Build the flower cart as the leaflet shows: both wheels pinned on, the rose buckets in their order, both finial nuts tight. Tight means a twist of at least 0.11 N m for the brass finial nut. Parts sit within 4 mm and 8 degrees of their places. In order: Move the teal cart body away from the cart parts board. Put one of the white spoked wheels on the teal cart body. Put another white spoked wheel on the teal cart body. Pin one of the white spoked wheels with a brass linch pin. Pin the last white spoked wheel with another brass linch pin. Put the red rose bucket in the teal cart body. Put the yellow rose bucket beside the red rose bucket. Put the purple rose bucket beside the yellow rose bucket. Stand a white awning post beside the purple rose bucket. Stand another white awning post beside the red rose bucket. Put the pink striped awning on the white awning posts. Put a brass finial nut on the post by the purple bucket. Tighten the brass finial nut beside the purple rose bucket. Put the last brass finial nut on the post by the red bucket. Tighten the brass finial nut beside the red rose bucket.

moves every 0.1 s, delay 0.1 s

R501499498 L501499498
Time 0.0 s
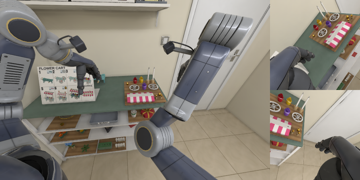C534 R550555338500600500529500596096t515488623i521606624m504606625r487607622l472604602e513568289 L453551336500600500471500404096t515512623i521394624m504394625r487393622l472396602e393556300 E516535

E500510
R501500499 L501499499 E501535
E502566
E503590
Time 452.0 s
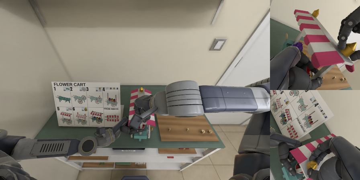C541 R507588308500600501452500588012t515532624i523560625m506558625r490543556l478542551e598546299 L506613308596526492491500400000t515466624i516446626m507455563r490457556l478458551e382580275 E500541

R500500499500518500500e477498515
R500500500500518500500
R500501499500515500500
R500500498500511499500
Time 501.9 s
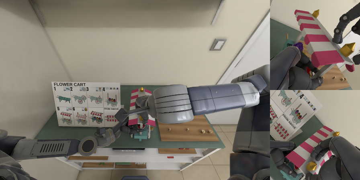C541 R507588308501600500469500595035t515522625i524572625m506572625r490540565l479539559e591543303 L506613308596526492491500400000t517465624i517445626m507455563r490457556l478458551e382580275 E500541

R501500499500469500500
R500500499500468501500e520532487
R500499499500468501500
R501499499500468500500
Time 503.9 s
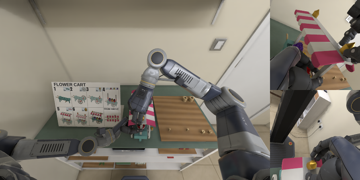C541 R507588308500600500448501415035t515522625i524572625m506572625r490540566l478539559e583566310 L506613308596526492491500400000t517465624i517445626m507455563r490457556l478458551e382580275 E500541

hold
hold
hold
R500500498t500506500i500495500m500495500
R499500498
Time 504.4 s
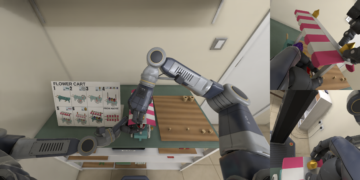C541 R507587308500600500448500414035t515522625i524572625m506572625r490540566l478539559e584564309 L506612308596526492491500400000t517465624i517445626m507455563r490457556l478458551e382579276 E500541

R500500498t500506500i500495500m500495500
Rt500505500i500495500m500495500
Rt500505500i500495500m500495500
Rt500505500i500495500m500495500
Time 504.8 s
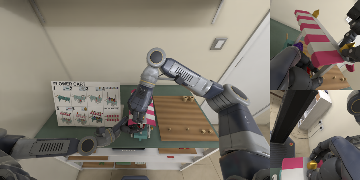C541 R507587308500600500448500414020t515529625i524565625m506565626r490540566l478539559e583564309 L506612308596526492491500400000t517465624i517445626m507455563r490457556l478458551e382579276 E500541

Rt500505500i500495500m500495500
Rt500500499i500495500m500494500
Rt500503499i499499500m500499499
Rt500508498i499498499m500498498r500500499
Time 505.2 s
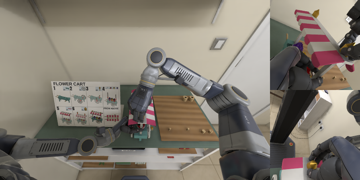C541 R507587308500600500448500414015t515530625i524560626m506560626r490540566l478539559e583564309 L506612308596526492491500400000t517465624i517445626m507455563r490457556l478458551e382579276 E500541

Rt501514497i499497499m500497498r500500497l501500497
Rt501514496i499495498m500495498
Rr500500497
R500499499500503500500i499493498m499493498r500500497l501500498
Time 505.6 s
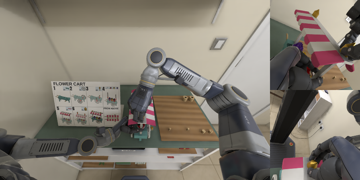C541 R507587308500600500448500414012t515533625i524561626m507561625r490540563l479539557e584564309 L506612308596526492491500400000t517465624i517445626m507455563r490457556l478458551e382579276 E500541

R500499498500508500500l500500498
R500499498500513500500r500500497l500500498
R501500498500516500500i499494498r500500497l500500498e515499492
R501500499500517500500
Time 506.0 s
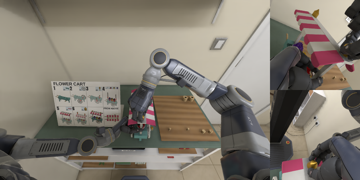C541 R507587308501600500439500421012t514533624i524561625m506560625r490540560l479539555e586564308 L506612308596526492491500400000t517465624i517445626m507455563r490457556l478458551e382579275 E500541

R500500499501518500500m500495497r500501498l500501498
R500500498501518501500
R500499499500517501500e514498491
R500499499500517500500m500496498r499501499l500501499
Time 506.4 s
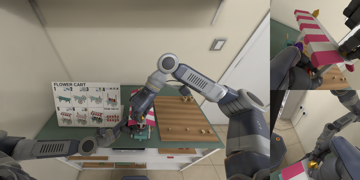C541 R507589308500600500418500443011t514533624i524560625m506560625r491541557l479540552e593565304 L506613308596526492491500400000t516465624i517445626m507455563r490457556l478458551e382580275 E500541

R500499498500518500500
R500499498500518500500 Lt501483494
R500499498500517500500t503512496r500502499l500501499e513494490
R500499498501517500500
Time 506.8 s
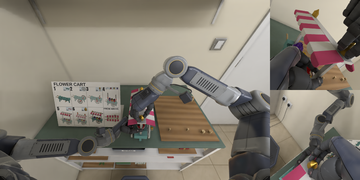C541 R507588308501600500406501467011t514533624i524560625m506560625r490541557l478541552e598563300 L506613308596526492491500400000t516465624i517445626m507455563r490457556l478458551e382580275 E500541

R500499499501517501500
R500499499500518501500
R500499499500518500500e509489491
R500499498500517500500
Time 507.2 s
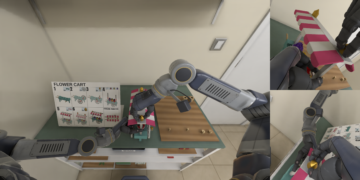C541 R507588308500600500400500494012t514533624i524560625m506560625r490543556l478542551e603560296 L506613308596526492491500400000t516465624i517445626m507455563r490457556l478458551e382580275 E500541

R500499498500517500500
R500499499500514500500
R500499499500510500500e504490495
hold
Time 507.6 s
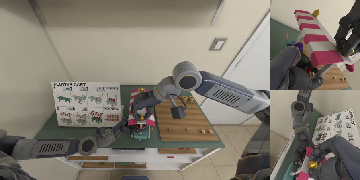C541 R507588307501600500401501516011t514533624i524560625m506560625r490543556l478542551e606555293 L506613308596526492491500400000t516465624i517445626m507455563r490457556l478458551e382580275 E500541

R500499499501501500500
R500499499
hold
Rt504512497i498494498
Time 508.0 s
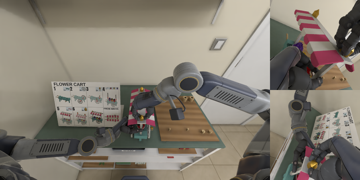C541 R507588308501600500402501519011t514533624i524560625m506560625r490543556l478542551e607553292 L506613308596526492491500400000t516465624i517445626m507455563r490457556l478458551e382580275 E500541

R500499499500501500500
R500499499500504500500
R500499498500508500500
R500499498500513500500
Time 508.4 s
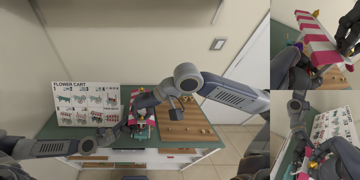C541 R507588307501600500403501523012t515533624i523561625m506560625r490543556l478542551e607553291 L506613308596526492491500400000t516465624i517445626m507455563r490457556l478458551e382580275 E500541

R499499499500516500500e500492499
R499500499500517500500e498498502
R499500499501518501500e497501504
R500499499501518500500e495499505
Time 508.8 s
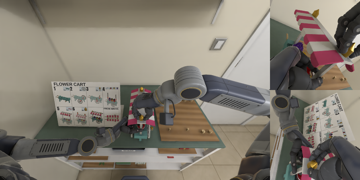C541 R506588308501600500411500546012t515533624i523561625m506560625r490543556l478542551e607549291 L506612308596526492492500400000t516465624i517445626m507455563r490457556l478458551e382580275 E500541

R500500498500518500500
R499500499500518500500e491494508
R499499499500517500500e488497512
R499499499500517500500 Le501500501
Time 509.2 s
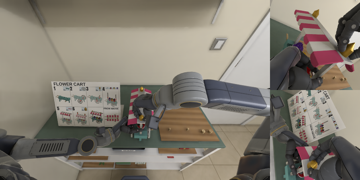C541 R506588308500600500427500569012t515533624i523561625m506560625r490543556l478542551e604548293 L506613308596526492492500400000t516465624i517445626m507455563r490457556l478458551e382580275 E500541

R500500499501518500500e485494511
R500499499501518500500e483498514
R499499499500518500500
R499500499500518499500
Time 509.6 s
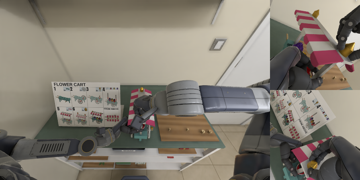C541 R506589308500600500448500585012t515533624i523561625m506560625r490543556l478542551e599546298 L506613308596526492492500400000t516465624i517445626m507455563r490457556l478458551e382580275 E500541

R500499498500517499500e479492511
R500499499500517500500t503512496i499493498m501497499e478500514
R500500500500517500500
R500500499500514500500
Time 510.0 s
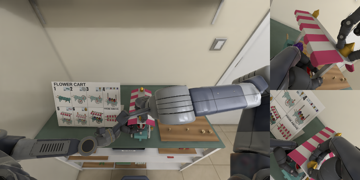C541 R506589308500600500472500596012t515533624i524561625m506560625r490543556l478542551e590543303 L506613308596526492492500400000t516465624i517445626m507455563r490457556l478458551e382580275 E500541

R500499498501510499500
hold
hold
Rt503511497
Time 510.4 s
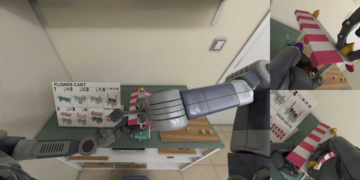C541 R506589307501600501484499599012t515533624i524561625m507560625r490543556l478542551e585540305 L506613308596526492492500400000t516465624i517445626m507455563r490457556l478458551e382580275 E500541

R500499499t501505499i499497499m500498500
Rt500499500i500501500m500501500
Rt500499500i500502500m500502500
Rt500498500i500503500m500503500
Rt501497500i500504500m500504500
Rt501491500i500508500m500509500r500499502l500499502
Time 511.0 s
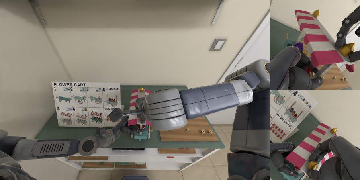C541 R506589308501600501484499599017t514530625i524563625m506563625r490543556l478542551e585539305 L506613308596526492491500400000t516465624i517445626m507455563r490457556l478458551e382580275 E500541

Rt501491500i500508500m500509500r500499504l500499503
Rt500494500m500506500r500497505l501498506
Rr500499506l500499504
Rr500500504l500500503
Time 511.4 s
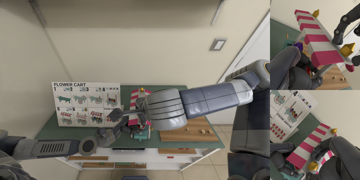C541 R506589308501600501484499599034t515522625i524571625m506572625r490541560l478540555e584539305 L506613308596526492491500400000t516465624i517445626m507455563r490457556l478458551e382580275 E500541

Rr500501503l500500502
R500498499r500500502
R500498499499496500500
R501499499500490500500r500499501l501500501
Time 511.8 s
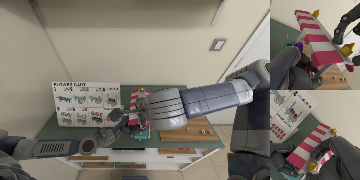C541 R506588308501600501483500599035t515522625i524572625m506572625r490541565l478540558e584539305 L506613308596526492491500400000t516465624i517445626m507455563r490457556l478458551e382580275 E500541

R501500499500481501500r500499501 Lt503483494
R501499499500473500500
R501499499500469500500r500500501l500499501
R501500498500468500500
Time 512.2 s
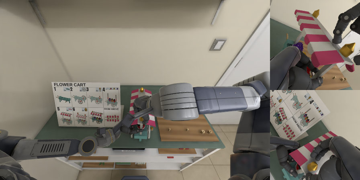C541 R506588308501600500452500588035t515522625i524572625m506572625r490540566l479540559e593547303 L506613308596526492491500400000t516465624i517445626m507455563r490457556l478458551e382580275 E500541

R500500499500469500500
R500499499500469500500e515529490 Le500500501
R500499499500468500500
R500500500500468500500
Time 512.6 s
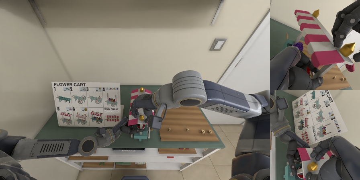C541 R506588307501600500417501556035t515522625i524572625m506572625r490540566l479539560e601560298 L506613308596526492491500400000t517465624i517445626m507455563r490457556l478458551e382580275 E500541

R500500500500468500500
R500500499500468500500
R501500499500468500500e491514506
R501500499500468500500
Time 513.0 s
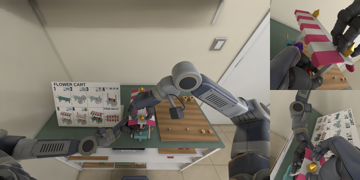C541 R506588307500600500401500510035t515522625i524572625m506572625r490540566l479539560e600571298 L506613308596526492491500400000t517465624i517445626m507455563r490457556l478458551e382580275 E500541

R500499499500468500500
R500499499500468500500
R500500498500468500500e480501513
R500500499500468500500
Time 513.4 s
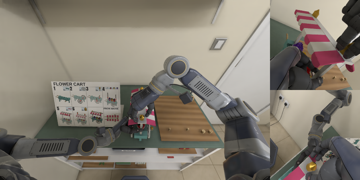C541 R506587307500600500408500462035t515522625i524572625m506572625r490540566l479539560e593575303 L506612308596526492491500400000t517465624i517445626m507455563r490457556l478458551e382579276 E500541

R500499499500469500500
R500499498500469500500e480488512
R500500499501472499500e488477509
R501500499501479499500e491477507
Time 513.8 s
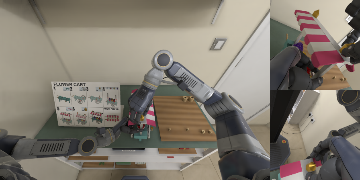C541 R506588307500600500436500424035t515522625i524572625m506572625r490540566l479539560e585573308 L506613308596526492491500400000t517465624i517445626m507455563r490457556l478458551e382580275 E500541

R500500499500488500500e495484504
R500500499e499489501
R501500499500499500500
hold
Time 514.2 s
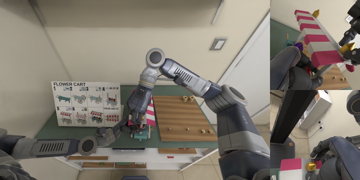C541 R506588307501600500448500414035t515522625i524572625m506572625r490540566l479539560e583565310 L506613308596526492491500400000t517465624i517445626m507455563r490457556l478458551e382580275 E500541

hold
R500500499t500502500i500499500m500499500
R501502499t500506500i500495500m500495500
R501503500
Rt500505500i500495500m500495500
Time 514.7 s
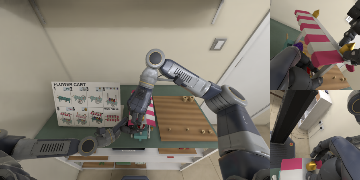C541 R506588307501600500449500414031t515524625i524570625m506571625r490540566l479539560e583565310 L506613308596526492491500400000t517465624i517445626m507455563r490457556l478458551e382580275 E500541

R501500499t500505500i500494500m500495500
Rt500505500m500495500
Rt500505500i500494500m500495500
Rt500506500i500494500m500495500
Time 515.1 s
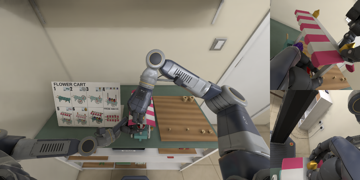C541 R506589308501600500449500414019t515529625i524563626m506564625r490540566l479539560e583566310 L506613308596526492491500400000t517465624i517445626m507455563r490457556l478458551e382580275 E500541

Rt500502500i500494500m500495500
Rt500501499i500499499
Rt501508498i499497499m500498499r500500499
Rt501513496i499496498m500497498r500500497l500501498
Rt501516495i499494498m499496497l501500497
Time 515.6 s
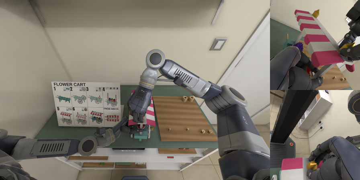C541 R506589308501600500449500414014t515530625i524560626m507559626r490540566l479539560e583565310 L506613308596526492491500400000t517465624i517445626m507455563r490457556l478458551e382580275 E500541

Rt501514496i499493498r500500497l501501497
Rm500495498r500500497l501501498
Ri498493498r500500497l500500498
R500500499500503500500r500500497l500500498
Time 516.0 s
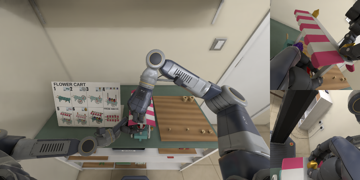C541 R506589308501600500448500414012t515532624i524559626m506559625r490540562l479540556e583566310 L506613308596526492491500400000t517465624i517445626m507455563r490457556l478458551e382580275 E500541

R500500499500510500500e511498495
R500500499500516501500r500501497l500501498
R500500498500518501500
R500500499500518500500
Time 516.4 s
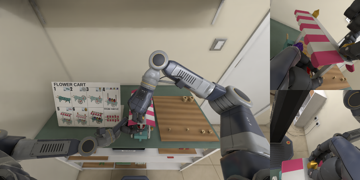C541 R506589308500600500437500422012t514532624i524559626m507559625r490540559l479540554e587565308 L506613308596526492491500400000t517465624i517445626m507455563r490457556l478458551e382580275 E500541

R500500499500518500500t504513497r500501498l500501498
R500500499501515500500e514498492
R500500499501508500500
Rt504513496r499501499
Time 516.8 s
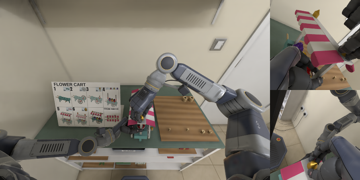C541 R506589308501600500419501441012t514532625i524559626m507559625r490541557l478542552e593565304 L506613308596526492491500400000t517465624i517445626m507455563r490457556l478458551e382580275 E500541

hold
hold
R500500499500501501500
R500500498500508501500
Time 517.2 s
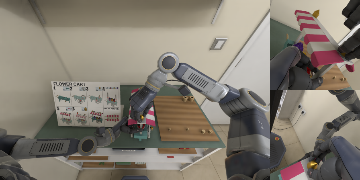C541 R506588308501600500418501443012t514532625i524559626m507559625r490542556l478542551e593564304 L506612308596526492491500400000t517465624i517445626m507455563r490457556l478458551e382579276 E500541

R501500498500515500500
R501500498500518500500
R500500498500518500500e513494490
R500500498500518500500
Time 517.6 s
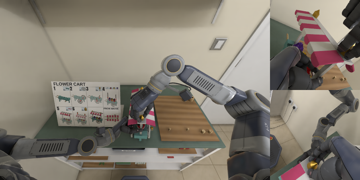C541 R506588308500600500409500459012t514532625i524559626m507559625r490542556l478542551e597564301 L506612308596526492491500400000t516465624i517445626m507455563r490457556l478458551e382579275 E500541

R500500498500517500500
R500500498500510500500
hold
hold
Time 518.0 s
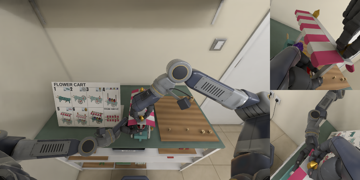C541 R506589307501600500402501481012t514532625i524559626m507559625r490542556l478542551e601563298 L506613308596526492491500400000t516465624i517445626m507455563r490457556l478458551e382580275 E500541

R500500499501508500500
R500500499501516500500e510490491
R500500498500518501500
R500500498500518501500
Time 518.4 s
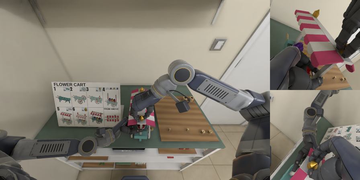C541 R506589308501600500400501493012t514532625i524559626m507559625r490542556l478542551e603560296 L506613308596526492491500400000t516465624i517445626m507455563r490457556l478458551e382580275 E500541

R500501499500518500500t505513497m499495498r500501500
R499501499500517500500e505484493
R500501498500511500500
R500501498
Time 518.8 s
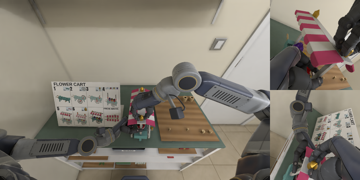C541 R506589308500600500402500519012t513532625i524559626m506559625r490543556l478542551e606554292 L506613308596526492491500400000t516465624i517445626m507455563r490457556l478458551e382580275 E500541

Rt507513496
hold
hold
hold
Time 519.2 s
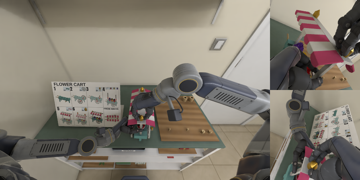C541 R506589308501600500403501523012t513532624i524559626m506559625r490543556l478542551e607553292 L506613308596526492491500400000t516465624i517445626m507455563r490457556l478458551e382580275 E500541

R500501499500508500500
R499501499500515500500
R499501499500518500500e500490498
R500501499501518500500e498497502
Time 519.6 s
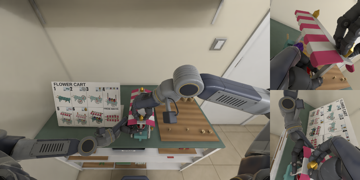C541 R506589308501600500406501533012t514532624i524559626m506559625r490543556l478542551e607550291 L506613308596526492491500400000t516465624i517445626m507455563r490457556l478458551e382580275 E500541

R500501499501518500500e496502505
R500501499500517501500e494502506
R500501499500511500500
hold
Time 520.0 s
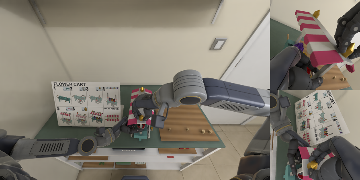C541 R506589308500600500419500559011t514532624i524559626m506559625r490543556l478542551e606549292 L506613308596526492491500400000t516465624i517445626m507455563r490457556l478458551e382580275 E500541

R500501499500501500500
hold
Rt507513496i498493497m500496498
R500501499501501500500
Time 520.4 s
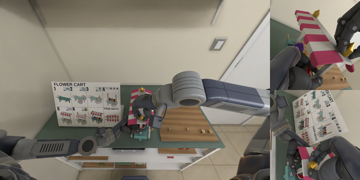C541 R506589308500600500420500560011t514532624i524559626m506559625r490543556l478542551e605549293 L506613308596526492491500400000t516465624i517445626m507455563r490457556l478458551e382580275 E500541

R500501499501508500500
R500501499500515500500e492497507
R499501499500518500500e488501512
R499500499500518500500
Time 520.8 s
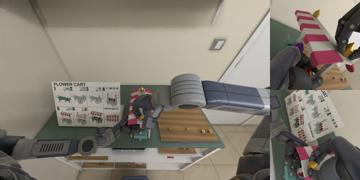C541 R506589308500600500430500572012t515532624i523559625m506559625r490543556l478542551e603547294 L506613308596526492492500400000t516465624i517445626m507455563r490457556l478458551e382580275 E500541

R499500499500518500500e484493512
R499500499501517500500e483499515
R499500500501511500500
hold
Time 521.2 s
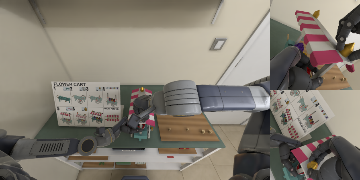C541 R506589308501600500450500587012t515532624i523559625m506559625r490543556l478542551e597545299 L506613308596526492491500400000t516465624i517445626m507455563r490457556l478458551e382580275 E500541

hold
R500501499500507500500
R500501499500513500500
R499500499501515500500
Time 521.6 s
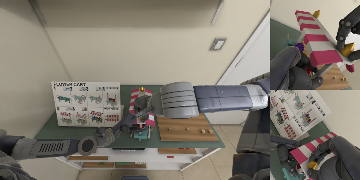C541 R506589308501600500458501591012t515532624i523559625m506559625r490543556l478542551e595544300 L506613308596526492492500400000t516465624i517445626m507455563r490457556l478458551e381580275 E500541

R499500499501516500500
R500501499500516500500e481495510
R500501499500514500500
R500501500501509500500
